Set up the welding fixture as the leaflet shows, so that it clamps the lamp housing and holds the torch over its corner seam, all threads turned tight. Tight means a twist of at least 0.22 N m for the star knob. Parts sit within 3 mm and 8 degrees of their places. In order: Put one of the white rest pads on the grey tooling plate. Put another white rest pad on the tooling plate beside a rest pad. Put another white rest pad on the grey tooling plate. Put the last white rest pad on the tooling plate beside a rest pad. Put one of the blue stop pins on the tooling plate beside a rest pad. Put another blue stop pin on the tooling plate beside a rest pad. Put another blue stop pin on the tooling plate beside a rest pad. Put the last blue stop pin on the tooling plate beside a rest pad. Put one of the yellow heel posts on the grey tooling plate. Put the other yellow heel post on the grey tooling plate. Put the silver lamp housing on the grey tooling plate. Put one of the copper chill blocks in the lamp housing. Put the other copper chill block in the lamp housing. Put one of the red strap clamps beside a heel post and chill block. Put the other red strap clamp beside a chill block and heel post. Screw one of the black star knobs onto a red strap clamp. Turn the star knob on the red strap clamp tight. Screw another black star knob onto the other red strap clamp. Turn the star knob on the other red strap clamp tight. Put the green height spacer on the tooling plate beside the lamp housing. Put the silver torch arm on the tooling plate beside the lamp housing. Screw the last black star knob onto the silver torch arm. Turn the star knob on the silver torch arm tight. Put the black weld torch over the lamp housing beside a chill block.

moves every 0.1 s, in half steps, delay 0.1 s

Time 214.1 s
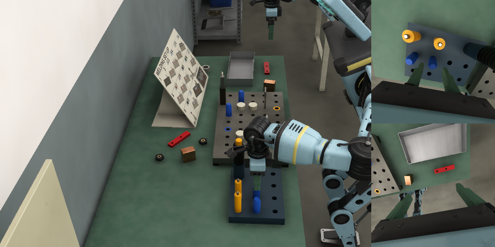C535 R583730744499600500511500599110e647702779 L541766533499600499513501599045e610712497

L500542500
L500528500
L500512500
hold
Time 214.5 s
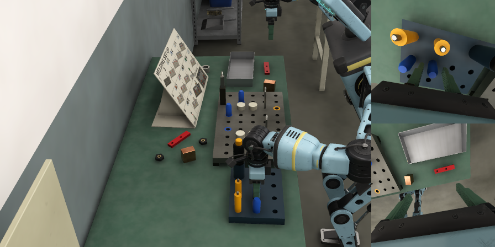C535 R583730744499600500511500599110e647702779 L541772534499600499513501599045e610713497

hold
L500500500500500500470
hold
hold
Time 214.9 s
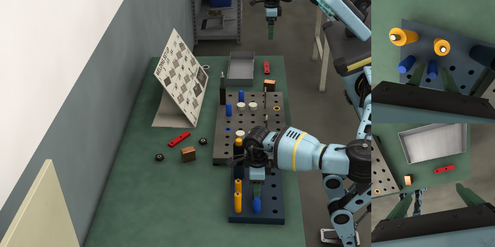C535 R583730744499600500511500599110e647702779 L541773533499600499513501599028e610713497

hold
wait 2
L500496500
L500480500
L499458502
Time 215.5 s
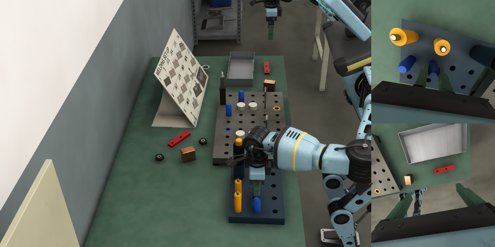C535 R583730744499600500511500599110e647702779 L541771533499600499513501599024e610713497

L501434503e497478501
L500416509
L503422537
L509438568
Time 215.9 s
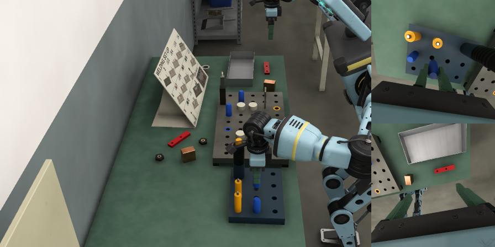C535 R583730744499600500511500599110e647702779 L541755537499600499512501599024e609709497

L509454587
L506466599
L503476602e444480536
L499482605e440476546
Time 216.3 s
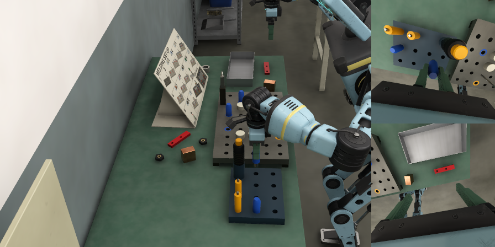C535 R583730744499600500511500599110e647702779 L543747558499600499512501599024e599705504

L495488605
L490492605
L486496605
L482498604
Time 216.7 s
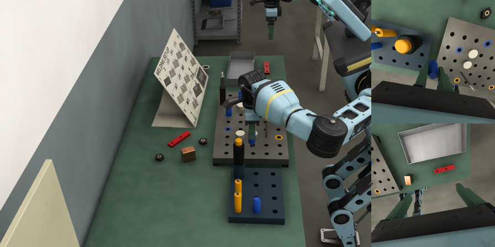C535 R583730744499600500511500599110e647702779 L542746578499600499512501599024e588703513

L477502601e444486576
L472506602e445490583
Re500504500 L468510602e450496587
L467516599e455502592
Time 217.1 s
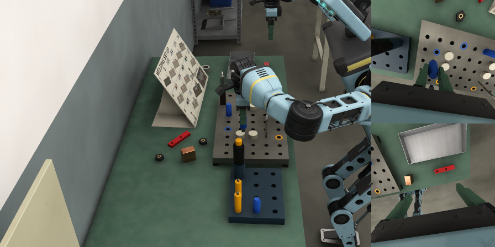C535 R584731744500600500511500599110e647702779 L536748604500600499512501599024e572701535

L461514597e464498591
L460534590
L461544579
L468554562
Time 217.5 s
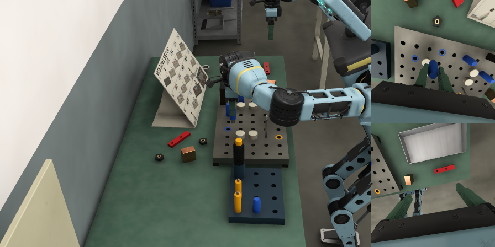C535 R583730744499600500511500599110e647701779 L528754624500600499512501599024e565703555

L480554535
L493546510
L499528497
hold
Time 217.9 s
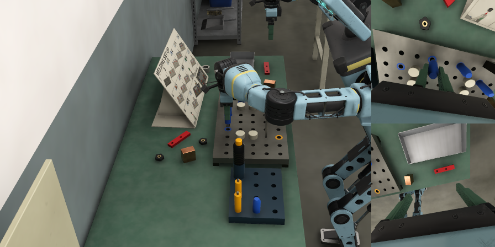C535 R583730744499600500511500599110e647701779 L526763629499600499513501599024e564708561

hold
hold
L499500497
L500502496500502500500
L500504496
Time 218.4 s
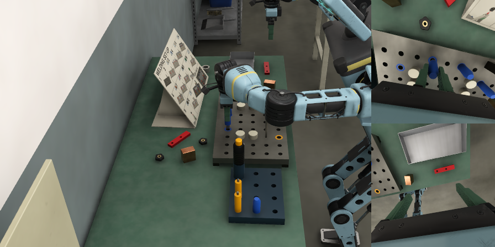C535 R583730744499600500511500599110e647701779 L525764629499600500513500599024e564709560

L501506498
L501508498
L500508500
L500508500
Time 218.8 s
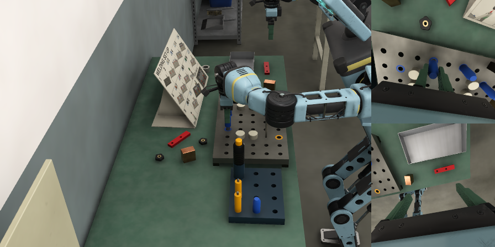C535 R583730744499600500511500599110e647701779 L525765629499600500513500599024e564710560

L500510500
L501510498
L501508498
L500508500
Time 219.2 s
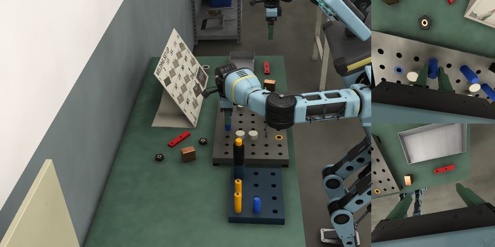C535 R583730744499600500511500599110e647701779 L525768629499600500513500599024e564711560

L500510500
L500510500
L501508498
L501506498e500496500
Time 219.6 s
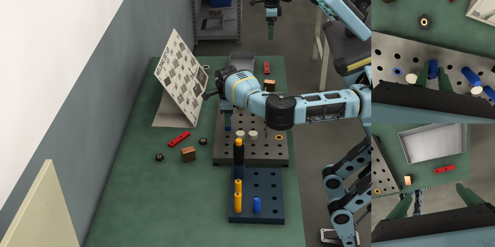C535 R583730744499600500511500599110e647701779 L525770629499600500513500599024e564712560

hold
hold
L500498500500500500500
hold
hold
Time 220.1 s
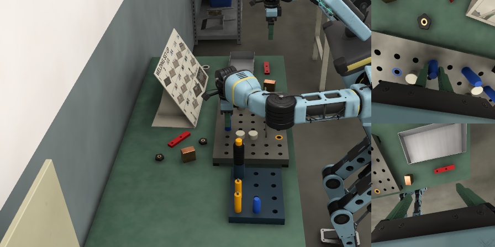C535 R583730744499600500511500599110e647701779 L525770629499600500513500599024e564711560

hold
L500500500500500500510
L500502500
L501504498
hold
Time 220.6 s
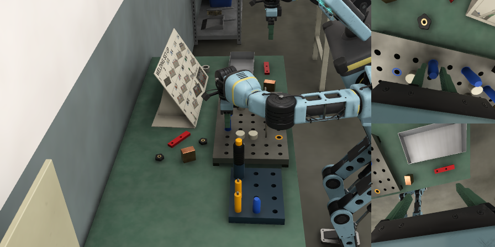C535 R583730744499600500511500599110e647701779 L525770629499600500513500599034e564711560

L500500500
L500484500
L500462500
L502442495
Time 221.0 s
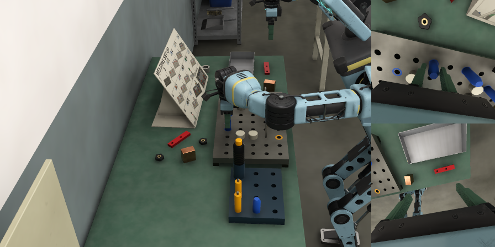C535 R583730744499600500511500599110e647701779 L525768628499600500513500599034e564710559

L508430488
L520440461
L532458429e520472426
L539476408
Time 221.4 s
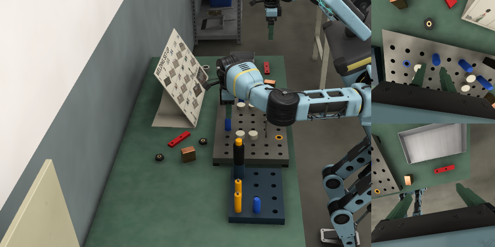C535 R583731744499600500511500599110e647701779 L528755622499600500513500599034e566703550

L540486400500500500511
L537498396
L533500396
L531504396499500497500
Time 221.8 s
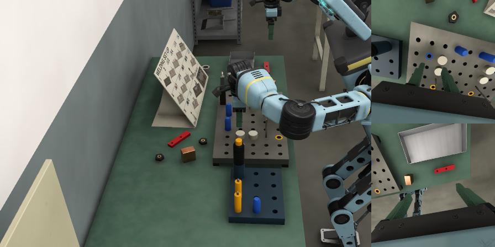C535 R583730744499600500511500599110e647701779 L536752600498600500513500599045e576704528

L527508396e557504420
L522510396e561504427
L519508394e567510429
L512510394e568512436
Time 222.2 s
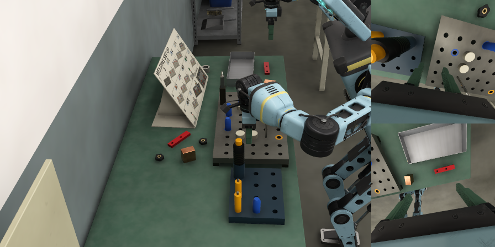C535 R583730744499600500511500599110e647701779 L541754577499600500513500599045e590706511

L509514392e566514444
L506512393e562508455
L502514393
L497514394
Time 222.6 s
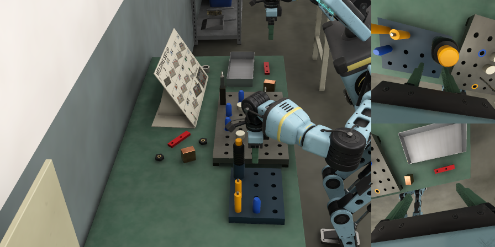C535 R583730744499600500511500599110e647701779 L543756552499600500513500599045e604708500

L494516395
L490516395
L488516400
L488514418
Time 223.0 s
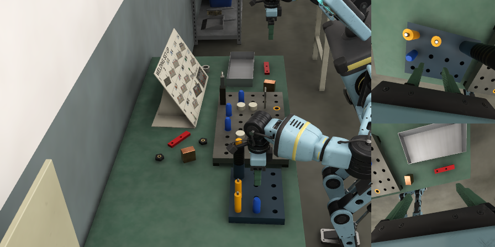C535 R583730744499600500511500599110e647701779 L541760529499600500513500599045e613710495

L490510443
L494506469
hold
hold
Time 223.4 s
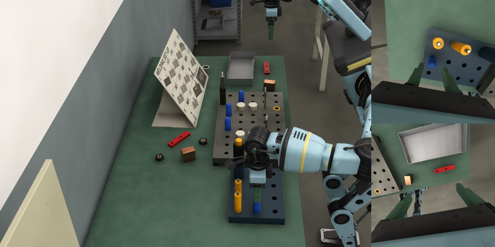C535 R583730744499600500511500599110e647701779 L539762518500600500513501599045e614711495

hold
L498518499
L498536499500498500500
L499546502
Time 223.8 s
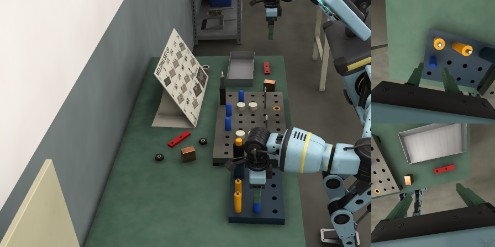C535 R583730744499600500511500599110e647701779 L539765518500600499513501599045e614712495

L499544502
L500528500
L500512500
hold
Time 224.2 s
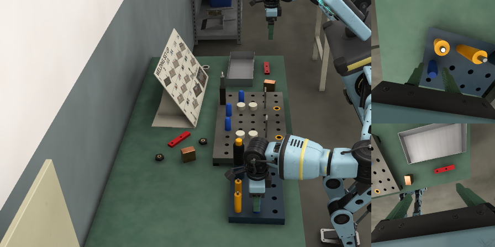C535 R583730744499600500511500599110e647701779 L539772518500600499513501599045e614713495

hold
L500500500500500500470
hold
hold
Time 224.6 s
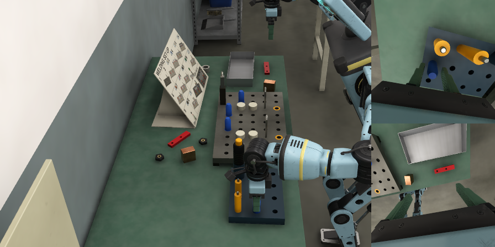C535 R583730744499600500511500599110e647701779 L539773519500600499513501599027e614713495

hold
L500496500
L500480500
L500456500
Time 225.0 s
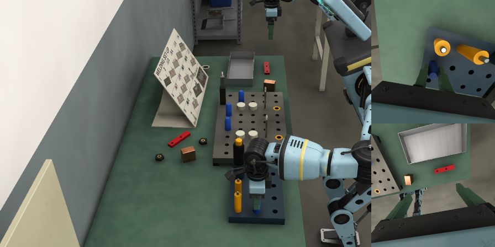C535 R583730744499600500511500599110e647701779 L539771518500600499513501599024e614713495

L501432503e501478498
L502416510
L509418535
L515434564
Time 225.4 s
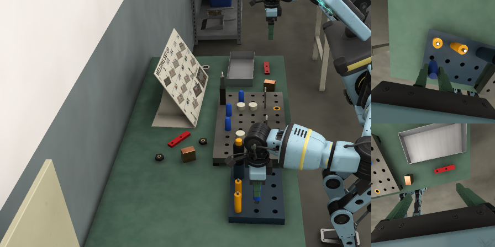C535 R583730744499600500511500599110e647701779 L540755522499600499512501599024e613709495

L515454583
L515466599
L513476604500500500500
L508482604
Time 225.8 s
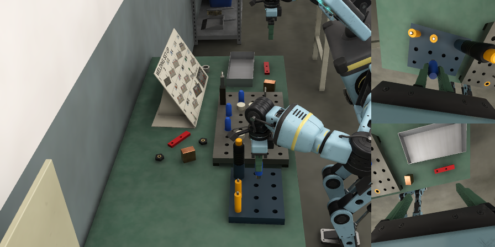C535 R583730744499600500511500599110e647701779 L543747542499600499512502599024e607707498

L504490605e446484533
L497494604e444482538
L492498606e437484548
L488504606
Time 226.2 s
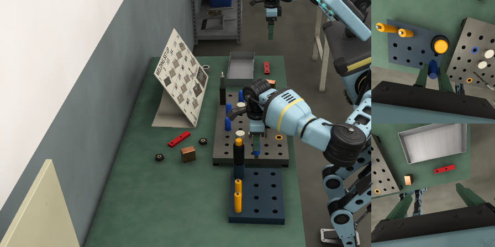C535 R583730744499600500511500599110e647701779 L543745565499600499512501599024e594703507

L483508602
L479514600
L473522600
L471530594e446498572
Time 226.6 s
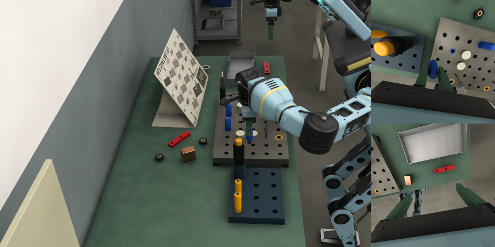C535 R583730744499600500511500599110e647701779 L539749588499600499512501599024e580703522

L472544582e455506566
L477552562
L487554534
L495546511
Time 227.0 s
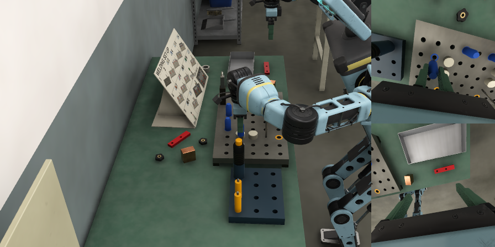C535 R583730744499600500511500599110e647701779 L535760603499600499513501599024e572707534

L498526499
hold
hold
L501498498
hold
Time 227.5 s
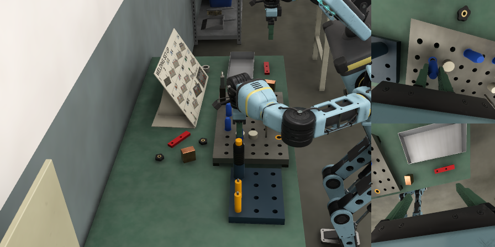C535 R583730744499600500511500599110e647701779 L534763602499600500513501599024e572708533

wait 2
L501500498
L501504498501502498500
L501508498
L500508500500500500500
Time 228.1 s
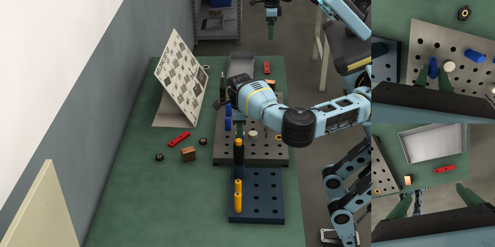C535 R583730744499600500511500599110e647701779 L534764602500600500514500599024e573709533

L500508500
L502508501
L500508500
L500510500
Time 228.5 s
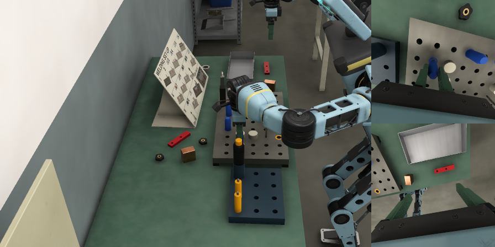C535 R583730744499600500511500599110e647701779 L534766602499600500513500599024e573710533

L500510500
L500510500
L501508498
L501508498
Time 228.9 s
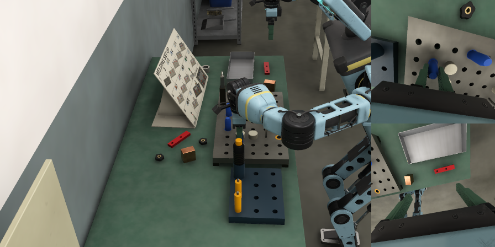C535 R583730744499600500511500599110e647701779 L534769602499600500513500599024e572711533

L500508500
L500506500
hold
hold
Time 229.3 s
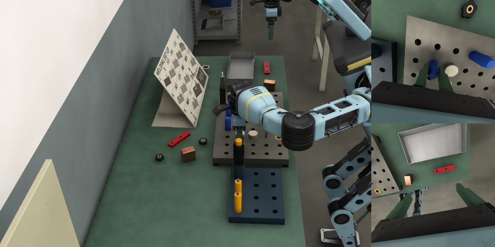C535 R583730744499600500511500599110e647701779 L534770602499600500513500599024e572712533

L501502498500500500510
hold
hold
hold
